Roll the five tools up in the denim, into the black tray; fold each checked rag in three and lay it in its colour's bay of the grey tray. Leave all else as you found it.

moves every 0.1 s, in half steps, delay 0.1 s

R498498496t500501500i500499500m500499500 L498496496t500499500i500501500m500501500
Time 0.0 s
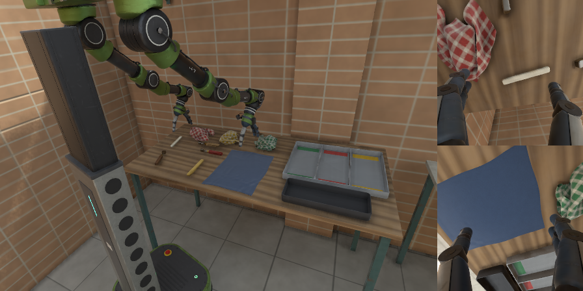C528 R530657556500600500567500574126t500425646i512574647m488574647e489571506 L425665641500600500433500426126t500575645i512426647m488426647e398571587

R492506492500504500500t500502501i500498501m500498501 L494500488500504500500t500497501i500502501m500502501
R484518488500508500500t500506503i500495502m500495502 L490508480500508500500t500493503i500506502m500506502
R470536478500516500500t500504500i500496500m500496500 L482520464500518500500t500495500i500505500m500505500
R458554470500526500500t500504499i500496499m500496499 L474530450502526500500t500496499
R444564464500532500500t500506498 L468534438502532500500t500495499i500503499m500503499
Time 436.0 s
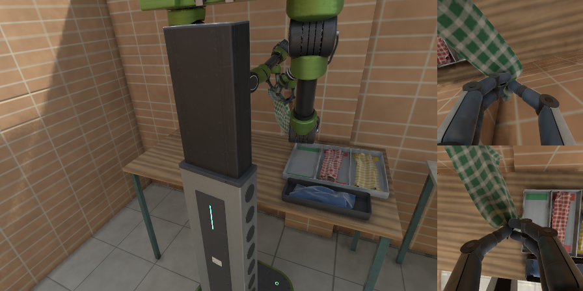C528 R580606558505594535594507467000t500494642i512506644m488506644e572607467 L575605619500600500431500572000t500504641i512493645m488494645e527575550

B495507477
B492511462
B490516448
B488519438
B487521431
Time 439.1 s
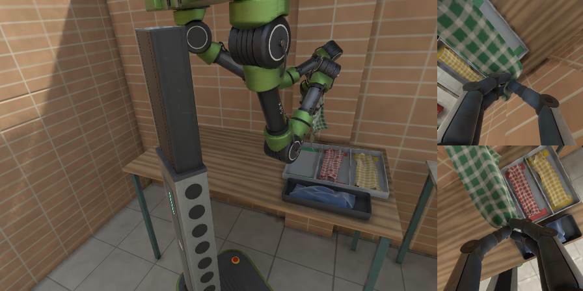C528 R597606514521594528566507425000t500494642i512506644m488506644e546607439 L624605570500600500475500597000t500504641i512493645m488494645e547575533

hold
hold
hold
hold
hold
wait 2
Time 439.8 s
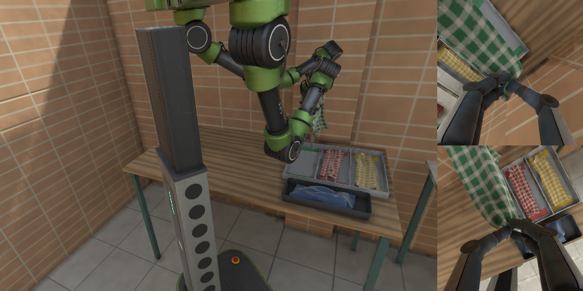C528 R597606514521594528566507425000t500494642i512506644m488506644e546607439 L624605570500600500475500597000t500504641i512493645m488494645e547575533

hold
R498504500 L498504500
R498516500e502516502 L498516500e504514502
R498534498e504534502 L498534498e504532502
R498552498e502552500 L496552498e502548500
R498566498e498558498 L498564498e500556500
R498566500e498558498 L498566500e500556500
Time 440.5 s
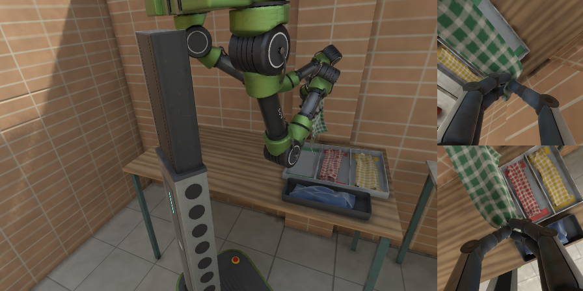C528 R597613514521594528566507425000t500494642i512506644m488506644e546614438 L624613570500600500475500597000t500504641i512493645m488494645e547582533

R498562500e500558498 L498562500e502554502
R498556500e502556502 L496556500e502554502
R498554498e502556502 L496554498e502554502
R498554498e504556502 L496554498e502554502
R498552498e504556502 L498554498e504552502
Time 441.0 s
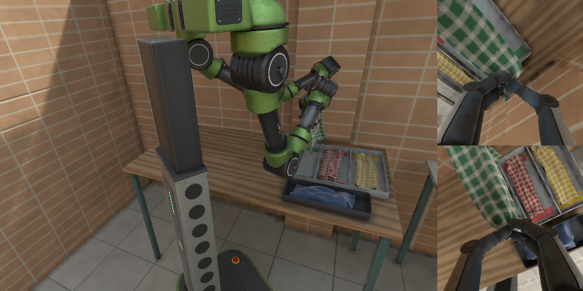C528 R597624514521594528566507425000t500494642i512506644m488506644e546623438 L623624570500600500475500597000t500504641i512493645m488494645e547591533

R498546500e506554506 L498546498e506550502
R498532500e508544508 L498532500e506538502
hold
hold
hold
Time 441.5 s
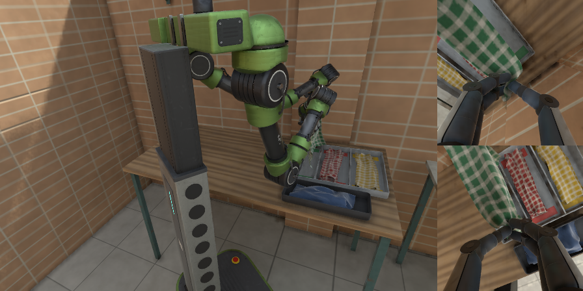C528 R598632514522594528566507425000t500494642i512506644m488506644e547633439 L624631570500600500475500597000t500504641i512493645m488494645e547601533

hold
R494500498 L494500498500496498500
R490500496 L492500498502492496500
R484500496500498500500 L486500500502488494500
R480500494 L482500500502484490500
R476500494 L478502500502482490500
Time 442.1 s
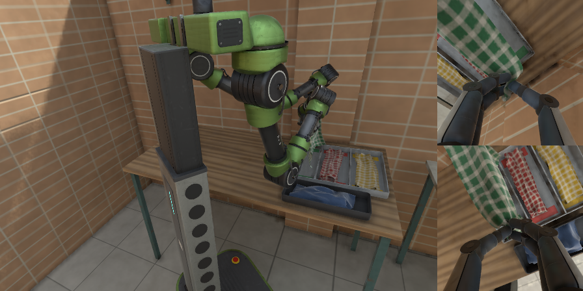C528 R597632514521594528566507425000t500494642i512506644m488506644e546633439 L623631570502600501471500596000t500504641i512493645m488494645e547602533

R474500494500498502500 L478502500502480488500
R474500494 L478502500502478488500
R476500494500498502500 L478500500502478488500
R478500496 L480500500502480490500
R480500496500498500500 L482500500502484492500
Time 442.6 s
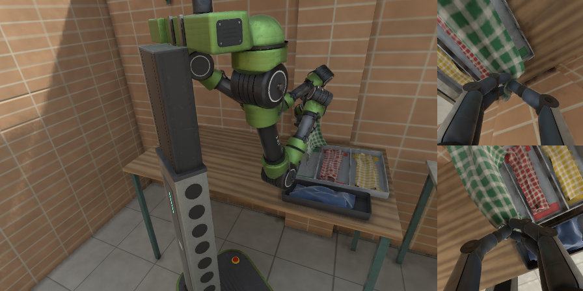C528 R592632513520594528567508426000t500494642i512506644m488506644e544634437 L619632570510600503458502591000t500504641i512493645m488494645e543607532

R484500496500498500500 L488500502502488494500
R486500496 L490502502500490494500
L494502502500494496500
hold
hold
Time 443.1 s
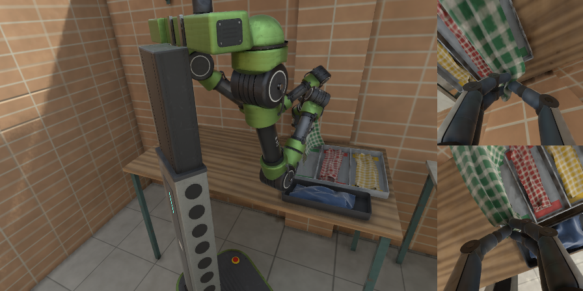C528 R589632512520594528568508427000t500494642i512506644m488506644e542635436 L617632570514599504451503587000t500504641i512493645m488494645e540610532

hold
hold
hold
hold
hold
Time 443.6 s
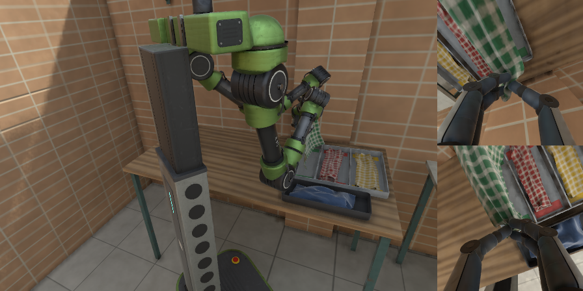C528 R589632512520594528568508427000t500494642i512506644m488506644e542635436 L617632570514599504450503587000t500504641i512493645m488494645e540610532

hold
hold
hold
hold
hold
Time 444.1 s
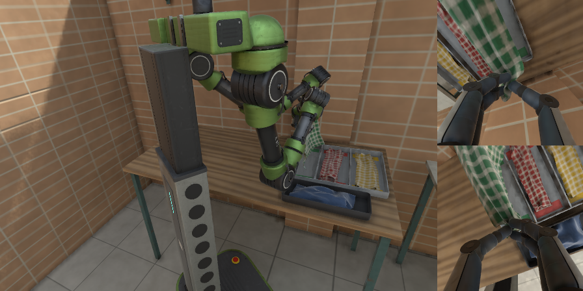C528 R589632512520594528568508427000t500494642i512506644m488506644e542635436 L617632570514599504450503587000t500504641i512493645m488494645e540610532

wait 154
R494500500 L492498500
R488500502 L486498502502502498500
R478502506 L478500506504504496500
R472504508 L472502508504506494500
R468506510 L466504510504506494500
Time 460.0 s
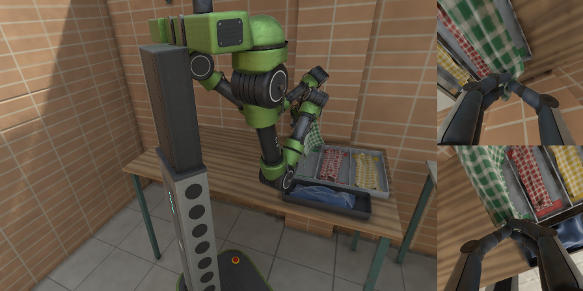C528 R587633513520594528568508427000t500494642i512506644m488506644e541635436 L615632571515599505452503587000t500504641i512493645m488494645e539611532

R468508510 L466506510504506494500
R472514510 L472514508504506498500
R478520506 L478522506504506498500
R486526502 L488526502502504500500
R496530498 L496530500500502502500
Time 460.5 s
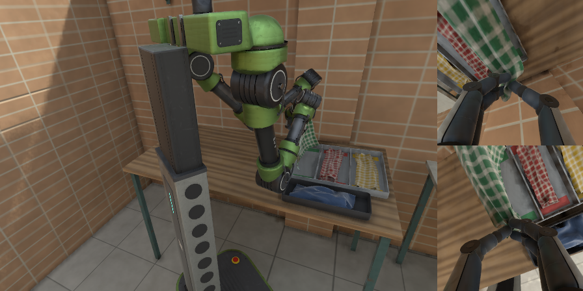C528 R582635515520594528568508427000t500494642i512506644m488506644e538636435 L610635573518598507455502590000t500504641i512493645m488494645e533617532

R506526494 L506526494500500504500
R516522490 L516520490498500506500
R522514486 L524512486498500506500
R526508484500500502500 L528504486498500506500
R528502484498500502500 L530502486498498506500
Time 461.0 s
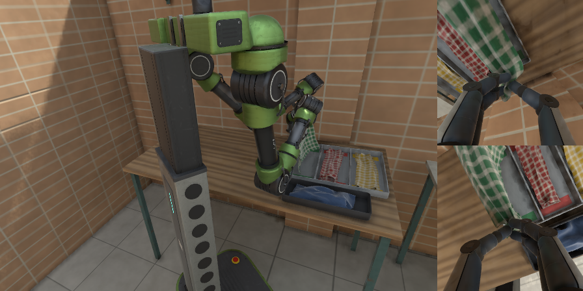C528 R584640514520594528568508427000t500494642i512506644m488506644e537637432 L612640572515599506456501590000t500504641i512493645m488494645e533616531

R530498484 L530498486498498506500
R530498484 L530498484498498506500
R530500482498500500500 L528498484498498506500
R528502482 L528500484498498506500
R528502482498500500500 L528502484498498506500
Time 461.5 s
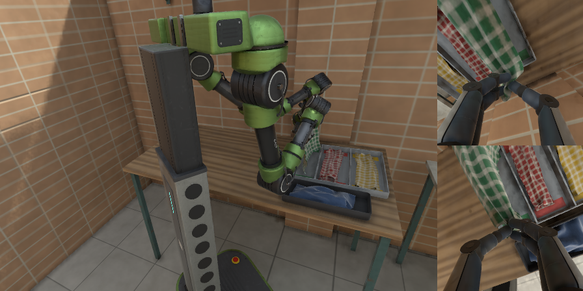C528 R591640511519594527568508427000t500494642i512506644m488506644e539636433 L618640569511599505455501589000t500504641i512493645m488494645e539611531

R526502484 L526502486498498506500
R522502486 L522502488498498506500
R516502490498500500500 L518500490
R512502494 L512500492498500504500
R506500496498500500500
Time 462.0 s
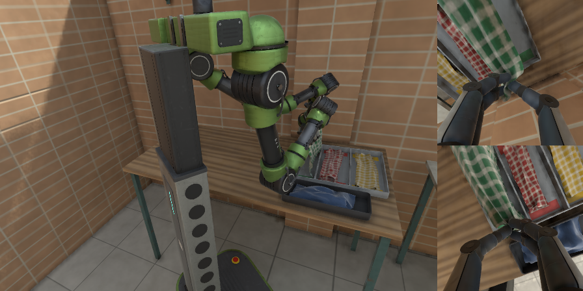C528 R596641508518595526568507427000t500494642i512506644m488506644e542636433 L623641566506600503454500589000t500504641i512493645m488494645e545605531

L502500498
hold
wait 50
R496504500498500502500 L496504500
R492510502 L492510502
R488518504496500502500 L486518504
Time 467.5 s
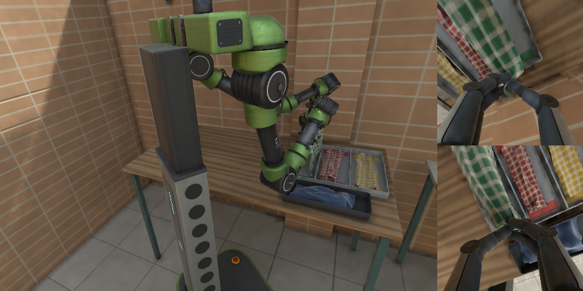C528 R596642508518595525568507427000t500494642i512506644m488506644e542635433 L624641566505600503454500589000t500504641i512493645m488494645e546604531

R482524506494500504500 L480524508
R478526510492500504500 L476526510500502502500
R474526512492500504500 L474526510498504502500
R472526512494500504500 L474526512
R472528512494498504500 L472528512498504502500
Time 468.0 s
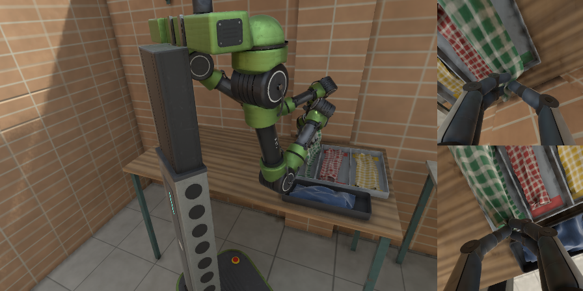C528 R593646510516596522568505427000t500494642i512506644m488506644e541636434 L621646567505600502455500589000t500504641i512493645m488494645e543607531

R472528512494498504500 L472526512500504502500
R472528512494498504500 L472528512500504504500
R474526512494500506500 L472528512500504502500
R474526512492500506500 L474526512500504502500
R474526512492500506500 L472526512498504502500
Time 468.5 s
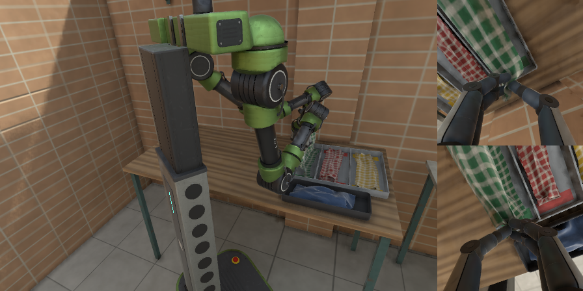C528 R588652512512598517568504427000t500494642i512506644m488506644e539636434 L615652570503600501457500590000t500504641i512493645m488494645e538612532

R474526512492498504500 L472526512
R474526512494498504500 L472526512498504502500
R474526512494498504500 L472526512
R472526512494498504500 L474526512500504502500
R472526512494498504500 L474526512500504504500
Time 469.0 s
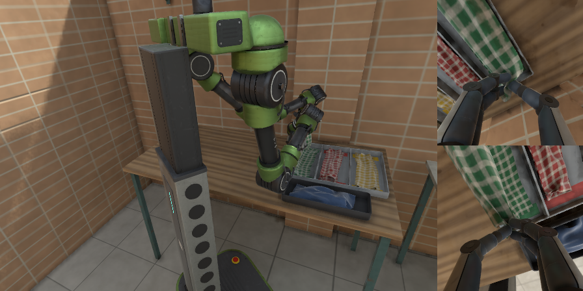C528 R583657515509599513569503428000t500494642i512506644m488506644e538636435 L611657572502600500459501591000t500504641i512493645m488494645e535615532

R476522510494500504500 L478522510
R482518506496500504500 L482516508
R488510504 L488510504
hold
hold
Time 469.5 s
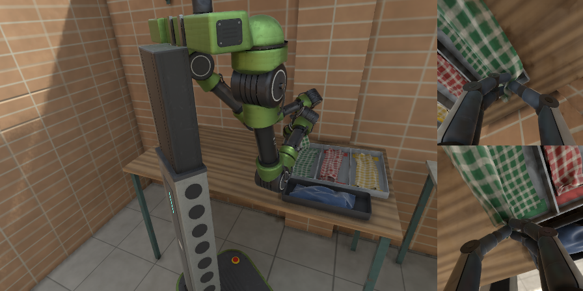C528 R579662517507599509569502428000t500494642i512506644m488506644e537636435 L607662574500600500461500592000t500504641i512493645m488494645e532617533

hold
hold
hold
hold
L500498498
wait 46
R502504496498498500500 L502502496500502500500
R508508492 L508508494
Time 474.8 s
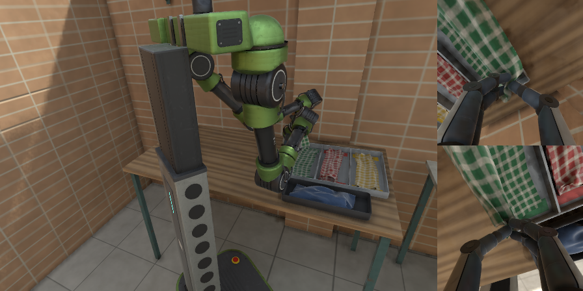C528 R579662517506599509569502428000t500494642i512506644m488506644e537636435 L607662574500600500461500592000t500504641i512493645m488494645e532617533

R516516490498496502500 L516514490500504500500
R522520488496494502500 L522520488500504500500
R526524486496492502500 L526524486500504500500
R526524486496492502500 L526526484500504500500
R528524484496492502500 L526526484500506498500
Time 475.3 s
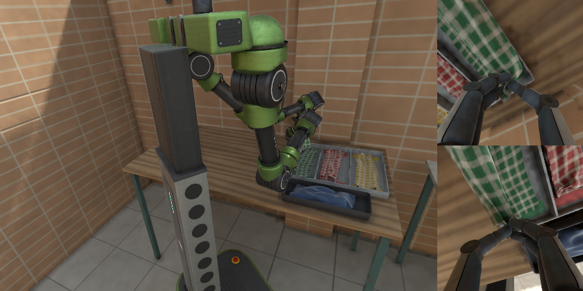C528 R583666515505600507572501431000t500494642i512506644m488506644e539635436 L611665573499600500463500593000t500504641i512493645m488494645e535615532

R528526484496492502500 L526526484
R526526484496492502500 L526526486500506498500
R528528486496492502500 L526526486
R528526486496492502500 L528526484500504500500
R528526486496492502500 L528526484500504500500
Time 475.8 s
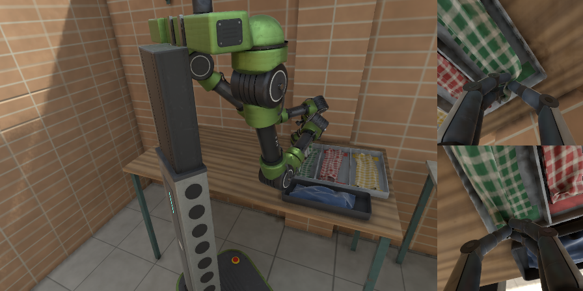C528 R588671512503600505575501434000t500494642i512506644m488506644e542635437 L616670570500600500466500594000t500504641i512493645m488494645e538612532

R528526484496492502500 L528524484500506500500
R528526484496492502500 L526526486
R526526484496492502500 L524524486500504500500
R526524484496494502500 L524524486500504498500
R522522486496494502500 L522520488500504498500
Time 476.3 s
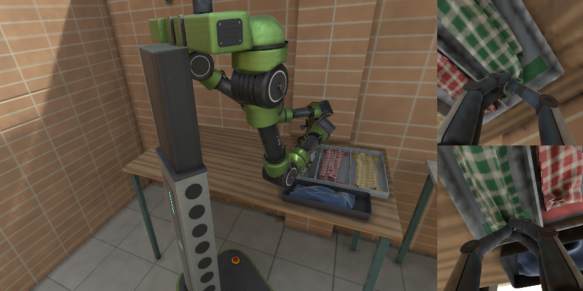C528 R594676510501600502579501438000t500494642i512506644m488506644e545633438 L622676567500600500469500595000t500504641i512493645m488494645e544606531

R518518490 L516516490500504498500
L508510492
R504504496500498500500
hold
hold
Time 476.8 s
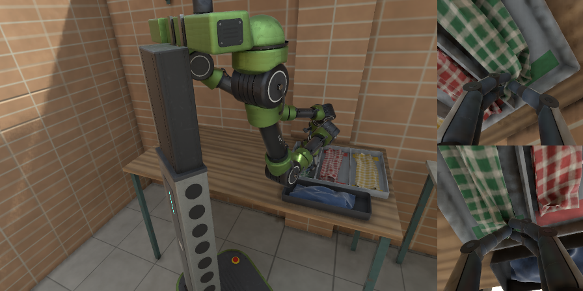C528 R598680508500600500580500441000t500494642i512506644m488506644e548633439 L625680565500600500471500596000t500504641i512493645m488494645e548601531

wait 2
L498496500
hold
R498500500 L496498500
R498504500500498500500 L496504500
R496510500500496500500 L494510500500502500500
R492516500500492500500 L492514500500504500500
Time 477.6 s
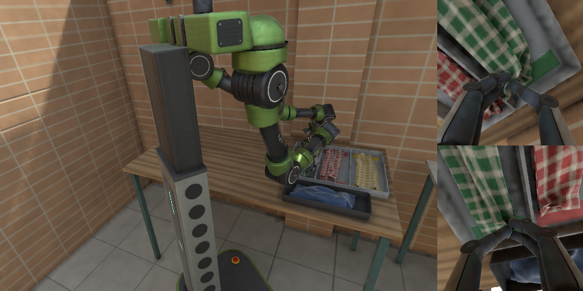C528 R598680508500600500581501441000t500494642i512506644m488506644e548633439 L625680565500600500471500596000t500504641i512493645m488494645e548601531

R488518502500490500500 L486516504500506500500
R484518506500488500500 L480516506500506500500
R480514508500488500500 L478512508500506500500
R476510510500488498500 L474510510500506500500
R474508510500488498500 L474508510500506500500
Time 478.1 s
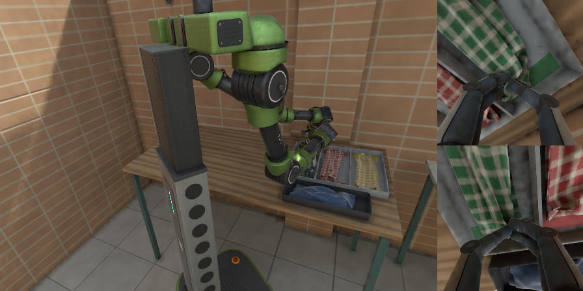C528 R595684509500600500585501447000t500494642i512506644m488506644e547633440 L623684566500600499475501597000t500504641i512493645m488494645e546603531

R472508510502486498500 L472508510500508500500
R476508510502486498500 L476506510
R480506508502488500500 L480506508502506500500
R486504504502492500500 L486504506
R492502502
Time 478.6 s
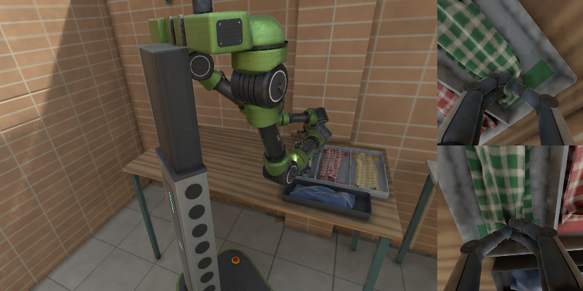C528 R591685511501600501589500455000t500494642i512506644m488506644e546633440 L619685568500600500479500598000t500504641i512493645m488494645e540610531

hold
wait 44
R498500498
R498506498 L498506498
R496512498t500514492i500488494m500489495 L498512500
R496512498t500511495i500491496m500492497 L496512502t500489495i500511495m500510495
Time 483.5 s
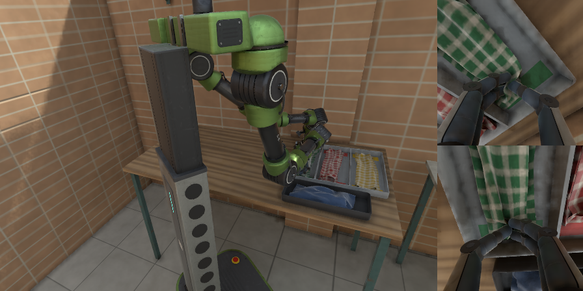C528 R590686511501600502590500456000t500494642i512506644m488506644e546633440 L618686569500600500480500598000t500504641i512493645m488494645e540611531

R494508498t500509496i500493497m500493498 L496508504t500501501i500501500m500500499
R492504500t500505498i500496498m500496499 L496504506t500509504i500495502m500494502
Rt500497502i500502501m500502501 L496500508t500512504i500492502m500491502
R492500500t500492503i500506502m500507502 L496498508t500513503i500490501m500490502
Rt500489504i500509502m500509502 L496498506t500507501i500491501m500494501
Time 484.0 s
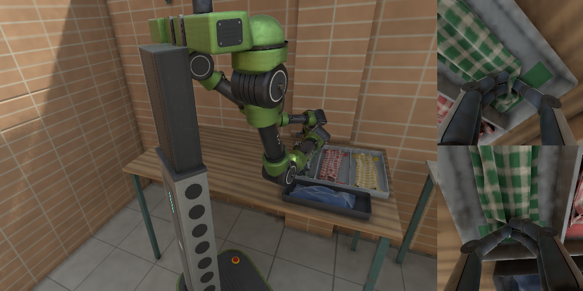C528 R589688511501600502590500456000t500493643i512507645m488507645e545633440 L618688570500600500480500598007t500513645i512489646m488488646e540610532

R494500498t500491502 L496500506t500504500i500490500m500495500
R494500498 L496500506t500503500i500491500m500495500
R492500498t500497500i500503500m500504500 L496500506t500504500i500491500m500494500
Rt500495500i500505500m500505500 L494500506t500504500i500491501m500493500
R492500498m500505500 L494500506t500504500i500492501m500493500
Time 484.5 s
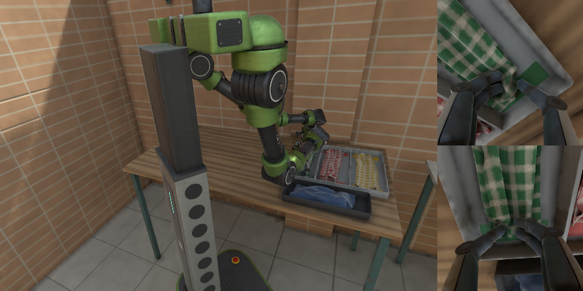C528 R588688511501600502590500456015t500483645i512515646m488516646e544633440 L618688572500600500480500598025t500520646i512478646m488480647e540610533

Rt500494500i500505500m500506500 L494500506t500505500i500491501m500492500
R492500500t500494500i500504500 L496498506m500493500
R492500500t500494501m500504500 L496498506m500494500
R494500500i500501500 L496498504
Rt500500501i500499500m500499500 Li500498500m500499500
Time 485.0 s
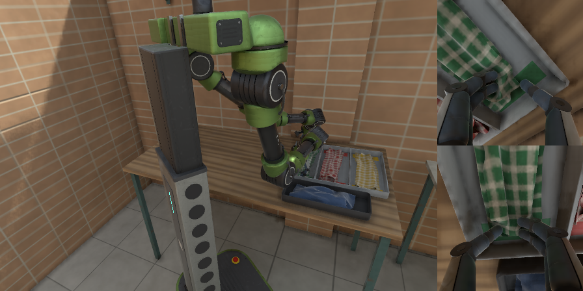C528 R587688511501600502590500456026t500478645i512520646m488522646e544634439 L617688573500600500480500598038t500526646i512470647m488471646e540610533

Rt500506499i500495499m500495499 Li500499500m500503500
Rt500510497i500492498m500491498 Li500501500m500504500
Rt500510497i500492498m500491498 Li500502500m500504500
Rt500506498i500495499m500495499 Li500503501
Rt500501500i500498500 Li500503501
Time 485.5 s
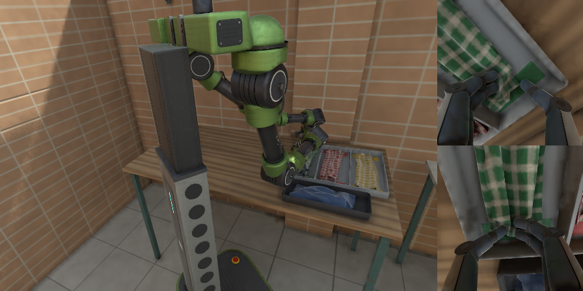C528 R587688511500600502590500456009t500487642i512513644m488514645e544634439 L617688573500600500480500598037t500526646i512471646m488474646e540610533

Rt500498502i500501501m500501501 Li500504500
Rt500497502
R498492500t500497501i500502501m500502501 L498494500t500501500m500499500
R498482498500502498500t500496501i500504501m500503501 L498482500i500502500
R498466498502506498500t500492501i500508501m500507501 L498464498t500502500i500500501m500498500
R500448498504510498500t500492501i500508501m500507501 L496446496i500499500
R500434498504514498500t500491501i500509501m500509501 L496434492t500505500i500494500m500494500
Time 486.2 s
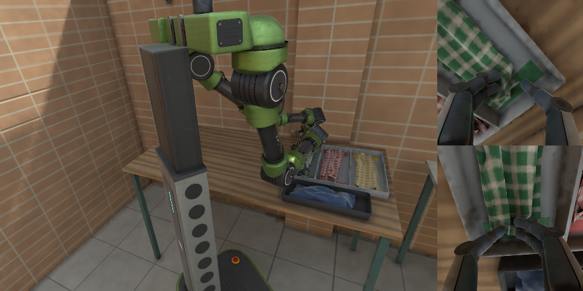C528 R587686511501600502589500455016t500483644i512516646m488516646e543634439 L617686573500600500480500598036t500527646i512475647m488474646e539611533

R500428498506516498500t500492500i500508500m500508500 L494428490t500505500m500495500
R500426496508520496500t500493500i500508500m500508500 L492424488500498500500t500507500i500492500m500493500
R500428496510522496500t500490500i500510500m500511500 L490426486t500507500i500492500m500493500
R502428498510524496500t500493500i500507500m500507500 L490426484498496500500t500507500i500493500m500493500
R502428498510524496500t500488500i500512500m500512500 L492426482t500509500i500491500m500491500
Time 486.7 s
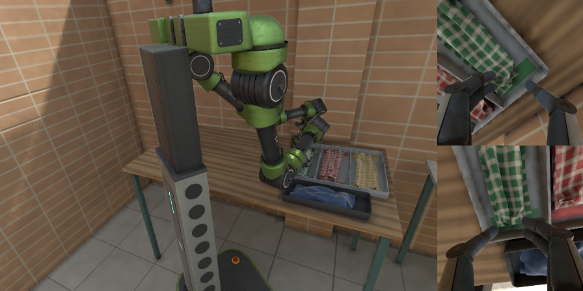C528 R588672511504600506584500445041t500470645i512529646m488529647e542635437 L616672572500600500479500598051t500534646i512467647m488467646e536614532

R502432498510522496500t500494500i500506500m500506500 L494430482500496500500t500506500i500494500
R502438498508520496500t500488500i500512500m500512500 L494438484t500508500i500492500m500492500
R500450498508516498500t500495500i500506500m500506500 L494448486t500506500i500494500m500494500
R500460498506512498500t500491500i500509500m500509500 L494460488t500506500i500494500m500494500
R500472498504508498500 L496472492
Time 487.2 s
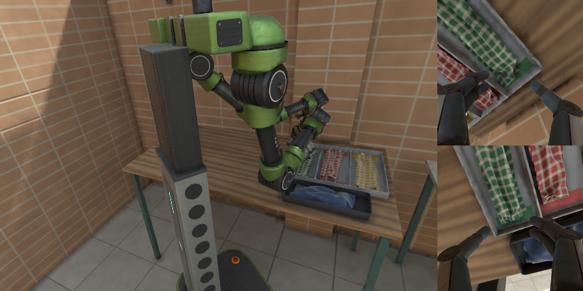C528 R588659511508599512574502433068t500457645i512542647m488542647e541635435 L615659569500600500477500597072t500545646i512456647m488456646e536615531

hold
L498492498
hold
hold
L500506498500498498500t500496500i500503500m500504500
L502518496502498496500i500502500m500503500
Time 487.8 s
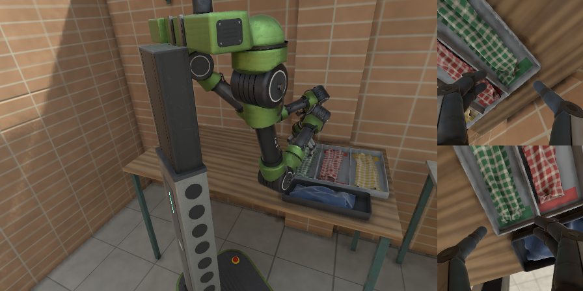C528 R589656511509599513572503431079t500451645i512547647m488547647e540635435 L615656568500600500477500597079t500549646i512453647m488453646e536614530

L504534496504496492500t500488499i500509499m500510500
L506546494508496488500t500495500i500506500m500506500
L508552494508496486500t500489500i500512500m500512500
L508554494508496486500t500488500i500512500m500512500
L510556494508496486500t500488500i500512500m500512500
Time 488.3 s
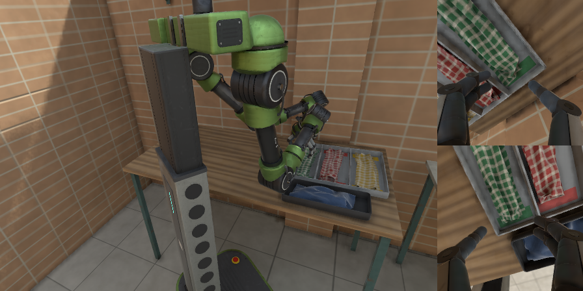C528 R589656511509599513572503431079t500451645i512547647m488547647e540635435 L616662567505600503475498597061t500539645i512461647m488461646e534616529

L508558494508494486500t500495500i500505500m500505500
L510558494510494484500t500495500i500505500m500505500
L508556494508494486500t500495500i500505500m500505500
L506550496506496490500t500495500i500505500
L504542498t500495500i500505500m500505500
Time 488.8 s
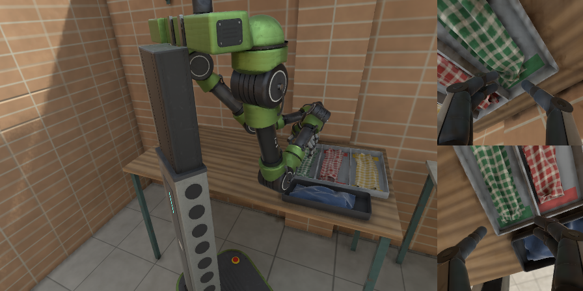C528 R589656511509599513572503431079t500451645i512547647m488547647e540635435 L619674566515599509471495596036t500527646i512473647m488473647e531619527

L504534500t500495500i500505500m500505500
L502530502t500495500i500505500m500505500
L502530502t500495500i500505500m500505500
L502530504t500495500i500505500m500505500
L506528508502500498500t500495500i500505500m500505500
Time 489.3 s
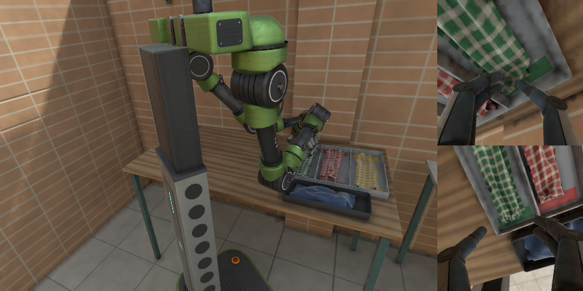C528 R589656511509599513572503431079t500451645i512547647m488547647e540635435 L620682567516598511470495595021t500518646i512481647m488481647e532618527

L508524512502500496500t500495500i500505500m500505500
L512518516504500494500t500495500i500505500m500505500
L516512520504500494500t500495500i500505500m500505500
L518508522506500492500t500495500i500505500m500505500
L516506522506500492500t500495500i500505500m500505500
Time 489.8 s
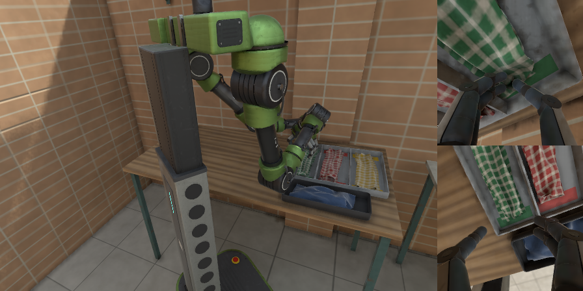C528 R589656511509599513572503431079t500451645i512547647m488547647e540635435 L622687569519597512470494595008t500512646i512487647m488487647e534616528

L514506520t500495500i500505500m500505500
L510504516504498494500t500495500m500505500
L506494510t500495500i500504501m500505500
L500478506500500498500t500506500i500495501m500496500
L496456502498500500500i500493501
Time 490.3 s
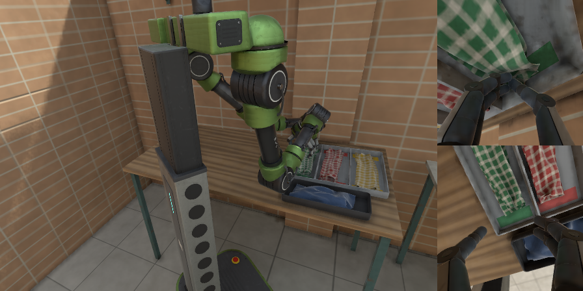C528 R589656511509599513572503431079t500451645i512547647m488547647e541635435 L625687573523596515469492595000t500505646i512494646m488494647e536614529

L492438498496502504500t500504499i500496500m500498499
L486428492496502506500t500509500i500491500m500492500
L482424488494504510500t500504500i500497500m500496500
L480426486492504512500t500512500i500489500m500488500
L478430484492504512500t500503500i500497500m500496500
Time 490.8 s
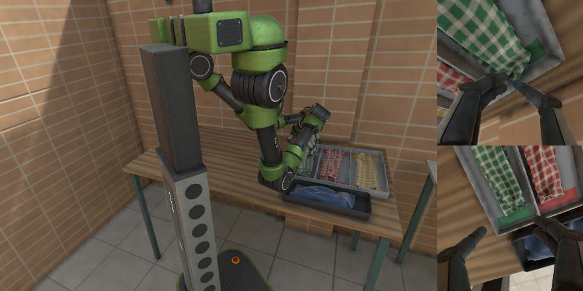C528 R589656511509599513572503431079t500451645i512547647m488547647e540635435 L624676572520597513470494595011t500515646i512486647m488487647e534617529

L476432484492504512500t500510500i500490500m500490500
L476434482492504514500t500503500i500497500m500497500
L478438484492504512500t500511500i500489500m500489500
L480446486492504512500t500503500i500497500m500497500
L484456488t500510500i500490500m500489500
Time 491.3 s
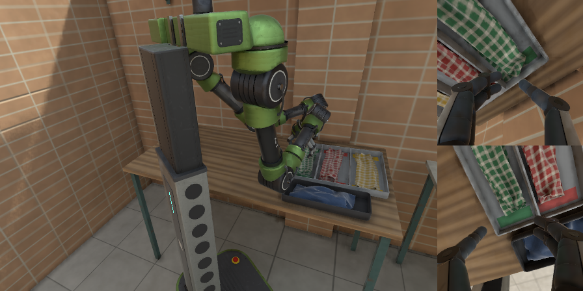C528 R589656511509599513572503431079t500451645i512547647m488547647e540635435 L620663569512599507473497596030t500524646i512477647m488477647e534617529

L488466492496502506500t500515500i500484500m500484500
L492480494t500521500i500479500m500479500
L494488496498500502500
hold
hold
